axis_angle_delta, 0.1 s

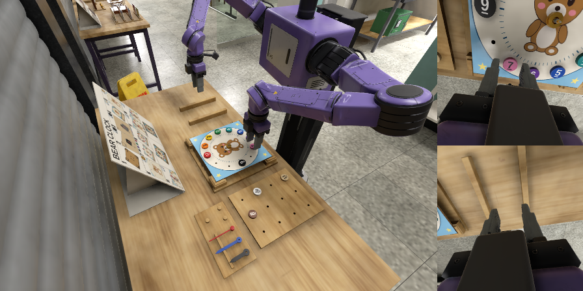R 459 -107 134, 0 0 -100, 17 -99 0, 40. L 338 246 68, 0 0 -100, 16 -99 0, 37. Base. Camera 636 738 646, -21 -65 -73, -95 32 -2

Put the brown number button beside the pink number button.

right position: 0.0 0.0 0.0
left position: 1.9 3.9 1.4; rotation: 0.00 0.00 -1.00 2.5
base: 0.0 0.0 0.0
